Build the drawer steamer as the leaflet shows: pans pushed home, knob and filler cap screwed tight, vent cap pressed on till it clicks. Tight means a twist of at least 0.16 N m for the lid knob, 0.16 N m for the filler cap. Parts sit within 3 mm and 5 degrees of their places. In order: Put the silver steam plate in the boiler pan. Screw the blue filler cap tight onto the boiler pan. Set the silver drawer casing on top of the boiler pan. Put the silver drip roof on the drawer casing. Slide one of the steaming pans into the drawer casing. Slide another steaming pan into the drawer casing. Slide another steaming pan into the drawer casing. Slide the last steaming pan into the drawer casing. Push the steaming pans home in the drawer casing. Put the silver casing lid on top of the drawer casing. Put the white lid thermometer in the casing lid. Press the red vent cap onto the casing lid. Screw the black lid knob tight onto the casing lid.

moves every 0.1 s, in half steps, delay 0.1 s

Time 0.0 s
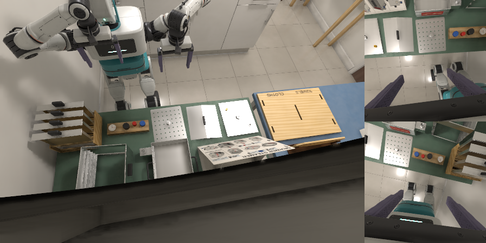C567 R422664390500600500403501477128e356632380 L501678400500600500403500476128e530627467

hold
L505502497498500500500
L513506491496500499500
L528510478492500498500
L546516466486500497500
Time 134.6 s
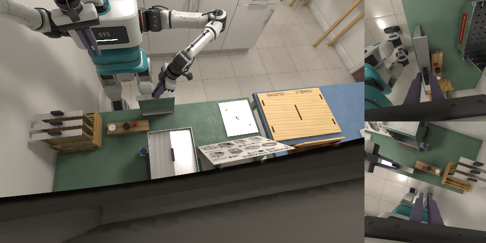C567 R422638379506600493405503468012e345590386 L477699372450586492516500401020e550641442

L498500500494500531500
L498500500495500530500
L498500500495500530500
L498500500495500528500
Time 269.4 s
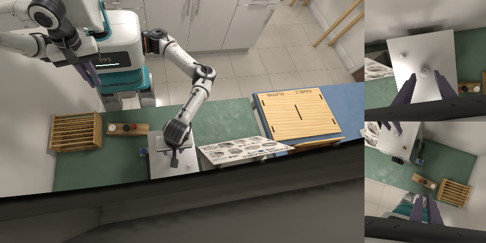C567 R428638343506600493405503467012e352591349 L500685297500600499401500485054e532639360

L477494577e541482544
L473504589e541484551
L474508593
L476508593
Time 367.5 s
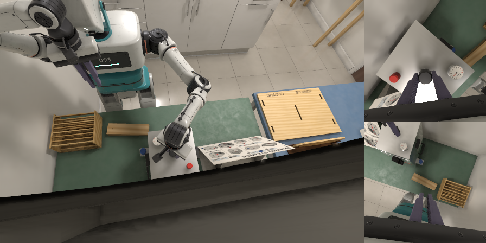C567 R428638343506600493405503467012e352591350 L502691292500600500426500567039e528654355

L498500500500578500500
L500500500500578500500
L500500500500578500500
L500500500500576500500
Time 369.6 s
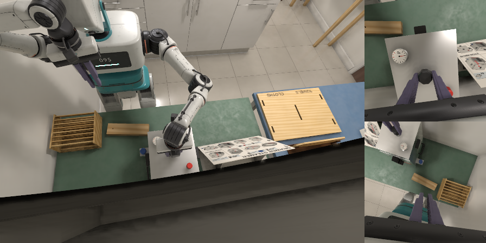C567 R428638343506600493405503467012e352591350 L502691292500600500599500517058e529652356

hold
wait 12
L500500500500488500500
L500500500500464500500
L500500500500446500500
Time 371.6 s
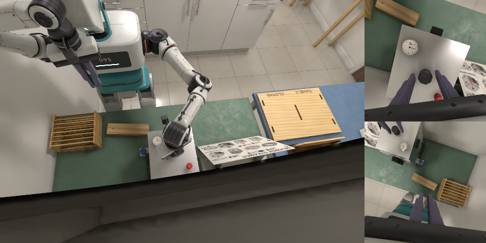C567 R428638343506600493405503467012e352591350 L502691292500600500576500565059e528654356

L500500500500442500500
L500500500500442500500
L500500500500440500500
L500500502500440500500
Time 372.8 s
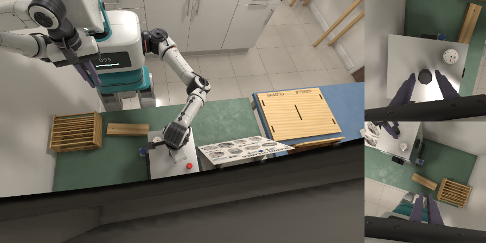C567 R428638343506600493405503467012e352591350 L502691292499600500445499583059e527655355

L500500500500440500500
L500500500500440500500
L500500500500440500500
L500500500500440500500
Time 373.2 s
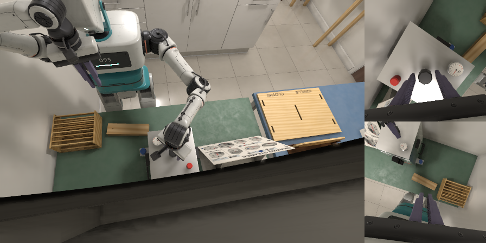C567 R428638343506600493405503467012e352591350 L502691292499600500413500549059e527655355

L500500500500440500500
L500500500500440500500
L500500500502442500500
L500500500502442500500
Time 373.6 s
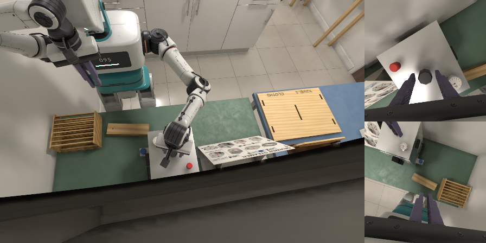C567 R428638343506600493405503467012e352591350 L502691292500600500401500510059e527655355

L498500500500452500500
L498500500498476500500
L500500500
hold
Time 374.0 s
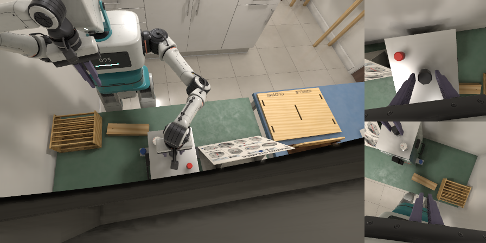C567 R428638343506600493405503467012e352591350 L502691292500600499402500483059e527656355

hold
hold
hold
hold
L500500500500500500492
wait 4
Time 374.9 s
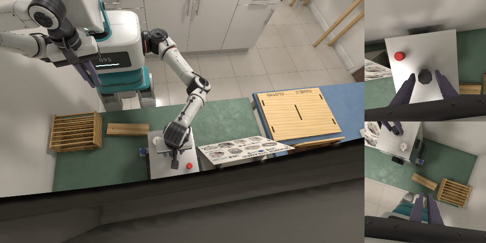C567 R428638343506600493405503467012e352591350 L502691292500600499401500483051e527656355

L500500500500500500492
hold
L500500500500500500492
hold
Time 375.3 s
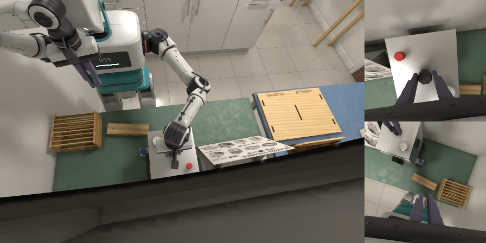C567 R428638343506600493405503467012e352591350 L502691292500600499401500483039e527656355

L500500500500500500492
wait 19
L500500500500514500500
L500500500500546500500
L500500500500570500500
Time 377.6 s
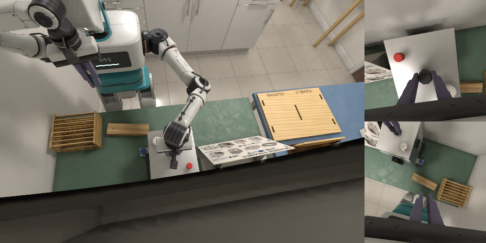C567 R428638343506600493405503467012e352591350 L502691292500600500400500507039e528655355

L500500500500576500500
L500500500500576500500
L500500500500578500500
L500500500500578500500
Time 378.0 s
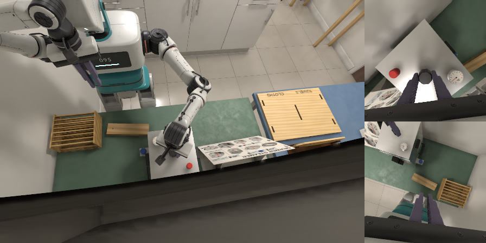C567 R428638343506600493405503467012e352591350 L502691292499600500417500556039e528655355

L500500500500578500500
L500500500500578500500
L500500500500576500500
L500500500500576500500
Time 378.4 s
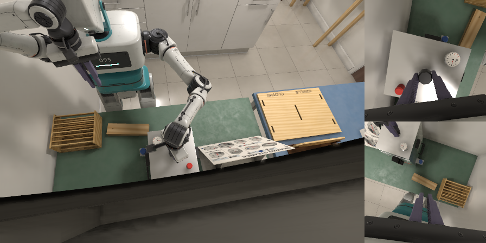C567 R428638343506600493405503467012e352591350 L502691292499600500462500593039e528654356

L500500500500578500500
L500500500500578500500
L500500500500576500500
L500500500500576500500
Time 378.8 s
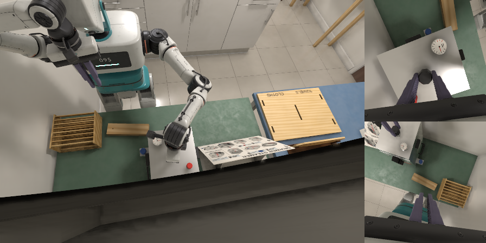C567 R428638343506600493405503467012e352591350 L503691292500600500521500598039e528653356

L500500500500578500500
L500500500500578500500
L500500500500578500500
L500500500500578500500
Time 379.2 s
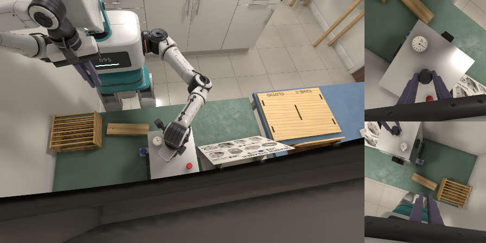C567 R428638343506600493405503467012e352591350 L502691292500600501573500569039e528653356

L500500500500576500500
L500500500498576500500
L500500500498562500500
L500500500500532500500
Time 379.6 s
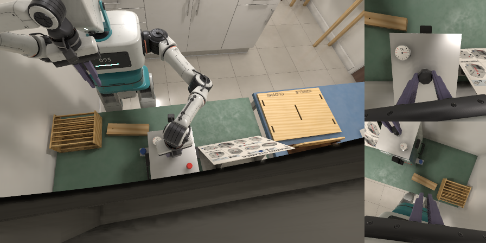C567 R428638343506600493405503467012e352591350 L502691292500600500598500521039e529652356

hold
hold
L500500500500500500520
hold
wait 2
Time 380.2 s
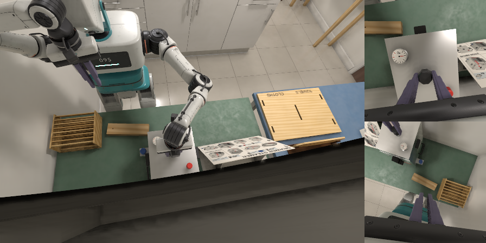C567 R428638343506600493405503467012e352591350 L502691292500600500599500517046e529652356

hold
hold
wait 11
L500500500500488500500
L500500500500464500500
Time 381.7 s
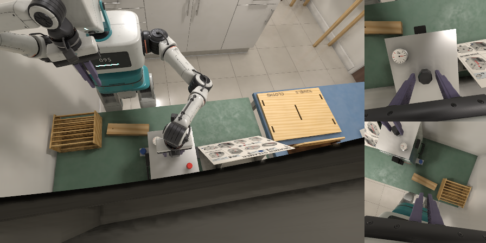C567 R428638343506600493405503467012e352591350 L502691292500600500598500518059e529652356

L500500500500446500500
L500500500500440500500
L500500500500440500500
L500500500500440500500
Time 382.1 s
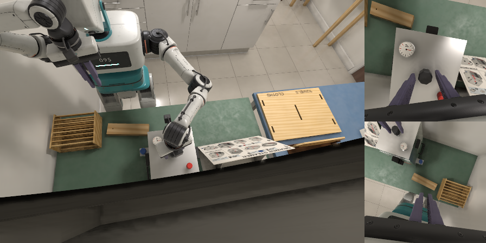C567 R428638343506600493405503467012e352591350 L502691292500600500580500560059e528653356

L500500500500440500500
L500500500500442500500
L500500500500442500500
L500500500500440500500
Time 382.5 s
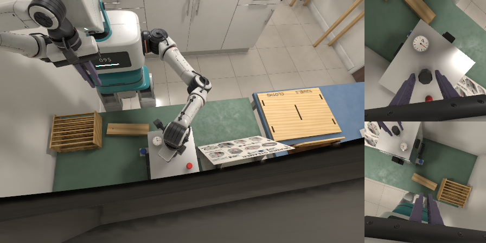C567 R428638343506600493405503467012e352591350 L502691292500600500550500587059e528655355

L500500500500440500500
L500500502502440500500
L500500502502440500500
L500500500500440500500
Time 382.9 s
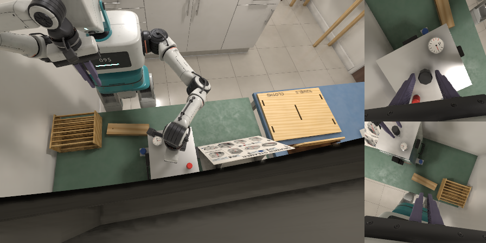C567 R428638343506600493405503467012e352591350 L502691292500600501499499600059e527655355

L500500500500440500500
L502500500500440500500
L502500500500442500500
L500500500500442500500
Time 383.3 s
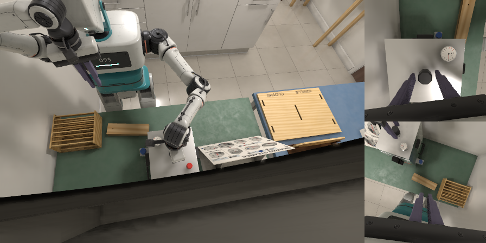C567 R428638343506600493405503467012e352591350 L503691292499600500460500591059e527656355

L500500500500440500500
L500500500500440500500
L500500500500440500500
L500500500500440500500
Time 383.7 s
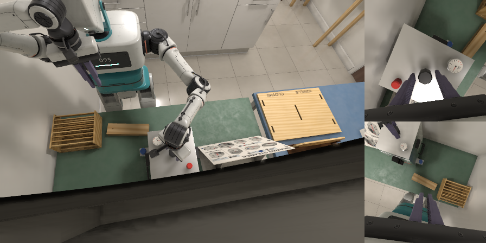C567 R428638343506600493405503467012e352591350 L502691292499600500423500564059e527656355

L500500498500440500500
L500500498500440500500
L500500500502440500500
L500500502502442500500
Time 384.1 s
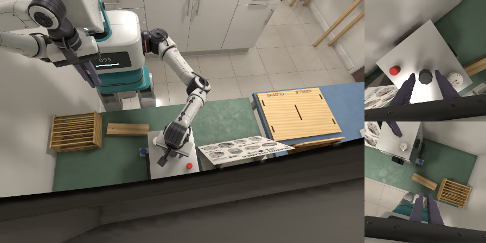C567 R428638343506600493405503467012e352591350 L502691292500600500402500522059e527655355

L498500500500442500500
L498500500500452500500
L500500500500476500500
hold
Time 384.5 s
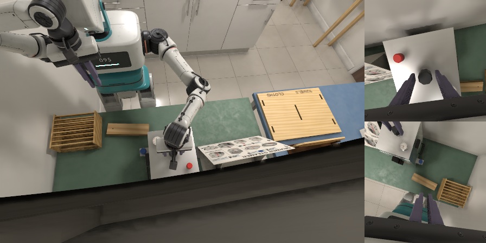C567 R428638343506600493405503467012e352591350 L502691292500600500401500484059e527655355

hold
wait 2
L500500502
hold
hold
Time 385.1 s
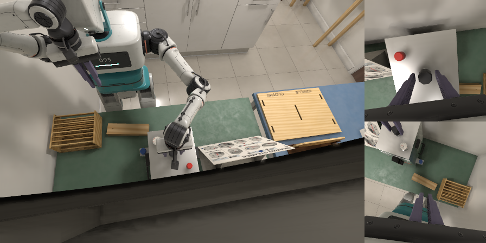C567 R428638343506600493405503467012e352591350 L502691292500600500401500483059e527655355

hold
L500500500500500500492
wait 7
L500500500500500500492
hold
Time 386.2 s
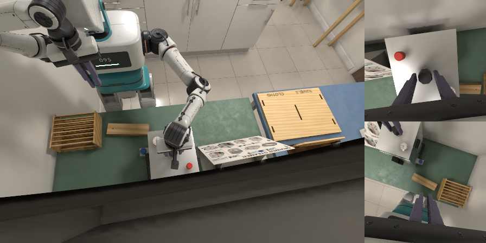C567 R428638343506600493405503467012e352591350 L502691292500600500401500483045e527655355

L500500500500500500492
hold
L500500500500500500492
hold
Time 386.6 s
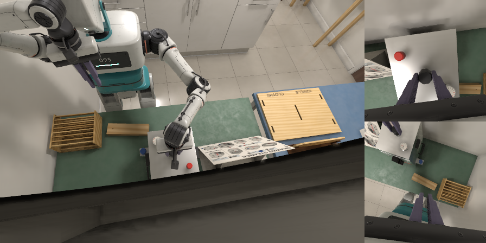C567 R428638343506600493405503467012e352591350 L502691292500600500401500483039e527655355

L500500500500500500492
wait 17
L500500500500514500500
L500500500500546500500
L500500500500570500500
L500500500500576500500
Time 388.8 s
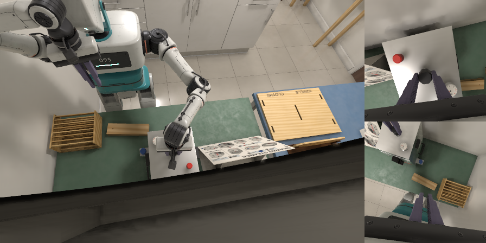C567 R428638343506600493405503467012e352591350 L502691292500600500400500507039e528655355

L500500500500576500500
L500500500500578500500
L500500500500578500500
L500500498500576500500
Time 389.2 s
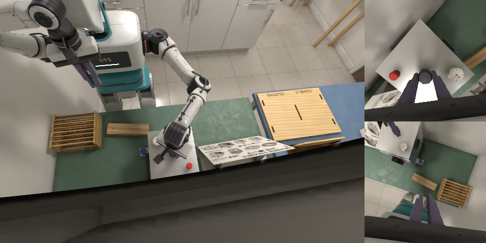C567 R428638343506600493405503467012e352591350 L502691292500600500421500562039e528654355

L500500498500576500500
L500500500500578500500
L500500500500578500500
L500500500500578500500
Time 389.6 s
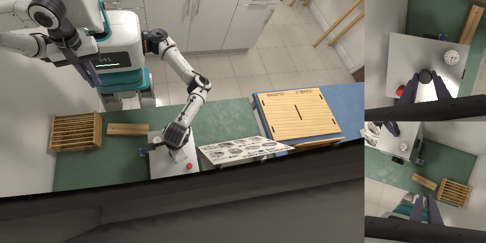C567 R428638343506600493405503467012e352591350 L503691292500600500470500595039e528654356

L500500500500578500500
L500500500500576500500
L500500500500576500500
L500500500500578500500
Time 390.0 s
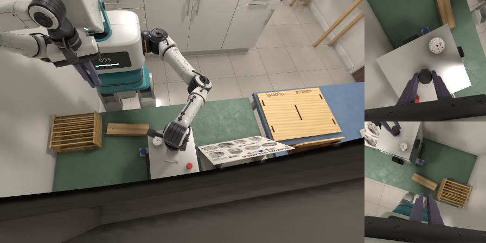C567 R428638343506600493405503467012e352591350 L503691292500600500536500593039e528653356

L500500500500578500500
L500500500500578500500
L500500500500578500500
L498500500500576500500
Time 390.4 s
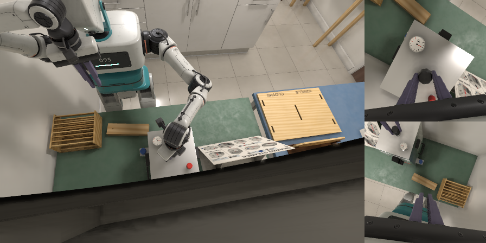C567 R428638343506600493405503467012e352591350 L503691292500600500578500563039e529653356

L498500500500576500500
L500500500500562500500
L500500500500532500500
hold
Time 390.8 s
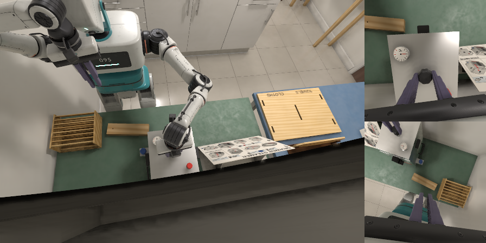C567 R428638343506600493405503467012e352591350 L502691291500600500598500518039e529652356

hold
L500500500500500500520
hold
hold
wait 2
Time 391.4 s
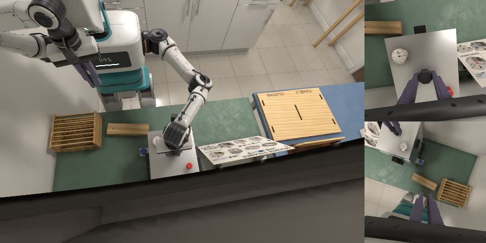C567 R428638343506600493405503467012e352591350 L502691291500600500599500517051e529652356

hold
hold
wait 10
L500500500500488500500
L500500500500464500500
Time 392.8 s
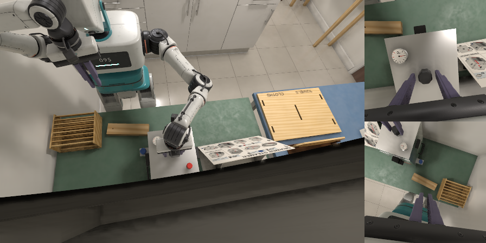C567 R428638343506600493405503467012e352591350 L502691291500600500598500520059e529652356

L500500500500446500500
L500500500500440500500
L500500502500440500500
L500500502500440500500
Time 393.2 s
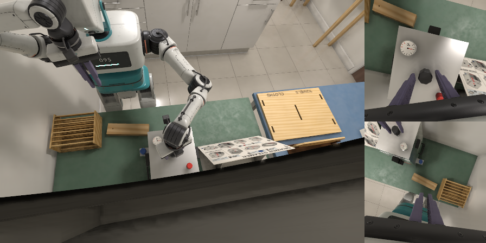C567 R428638343506600493405503467012e352591350 L502691292500600500580500560059e528653356

L500500500500440500500
L500500500500442500500
L500500500500442500500
L500500500500440500500
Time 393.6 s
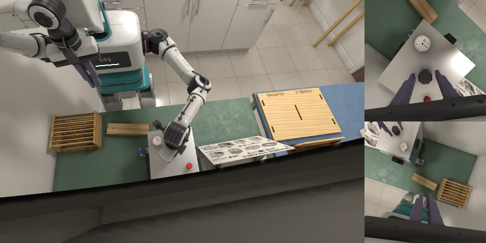C567 R428638343506600493405503467012e352591350 L502691292500600500545500589059e528655355

L500500500500440500500
L500500500502440500500
L500500500502440500500
L500500500500440500500
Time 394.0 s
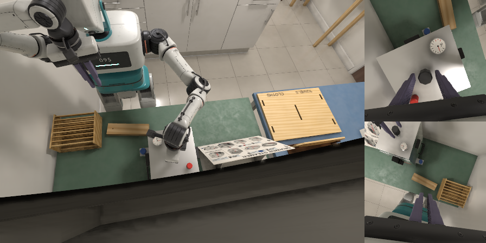C567 R428638343506600493405503467012e352591350 L502691292500600501499499600059e527655355

L500500500500440500500
L500500500500440500500
L500500500500442500500
L500500500500442500500
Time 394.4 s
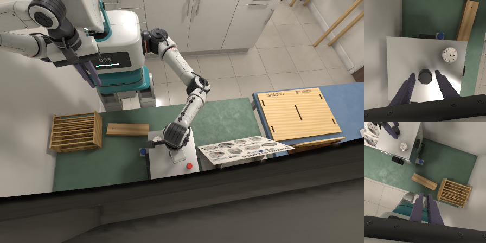C567 R428638343506600493405503467012e352591350 L502691292499600500455500589059e527656355

L500500500500440500500
L500500502500440500500
L500500502500440500500
L500500500500440500500
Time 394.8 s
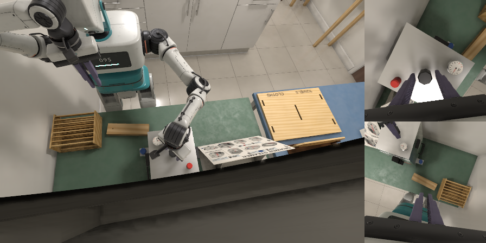C567 R428638343506600493405503467012e352591350 L502691292499600500420500559059e527656355

L500500500502440500500
L500500500502440500500
L500500498500442500500
L500500500500442500500
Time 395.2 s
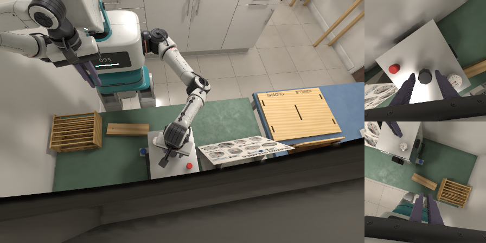C567 R428638343506600493405503467012e352591350 L502691292499600500401499512059e527655355

L500500500500440500500
L500500500500452500500
L500500500500476500500
hold
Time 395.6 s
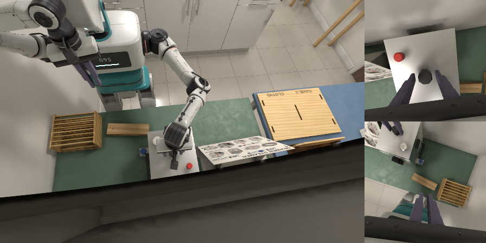C567 R428638343506600493405503467012e352591350 L502691292499600500401499483059e527656355

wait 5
L500500500500500500492
hold
hold
hold
hold
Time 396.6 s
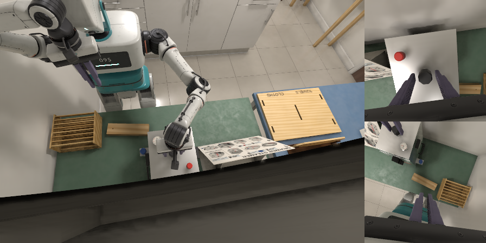C567 R428638343506600493405503467012e352591350 L502691292500600500401500483050e527656355

L500500500500500500492
hold
L500500500500500500492
hold
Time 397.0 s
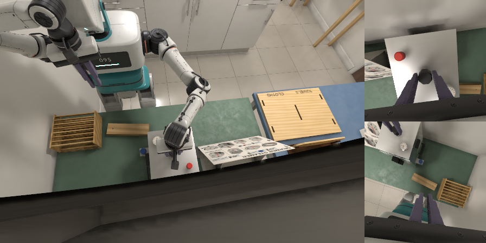C567 R428638343506600493405503467012e352591350 L502691292499600500401500483039e527656355

L500500500500500500492
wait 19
L500500500500506500500
L500500500500518500500
L500500500500528500500
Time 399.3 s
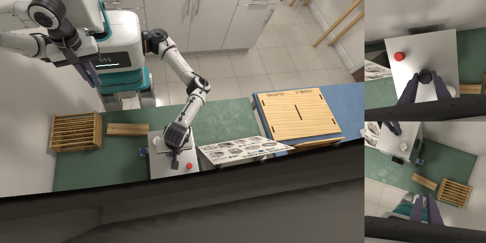C567 R428638343506600493405503467012e352591350 L502691292500600500401500490039e527655355

L500500500500524500500
L500500500500512500500
hold
hold
